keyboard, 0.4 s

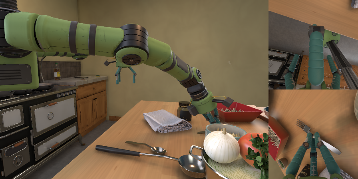R 323 248 654, 53 85 8, -28 26 -92, 10. L -59 114 969, 0 100 0, 49 0 -87, 102. Camera 271, 0 15 99, 100 0 0

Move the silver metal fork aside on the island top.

R> r1 x1
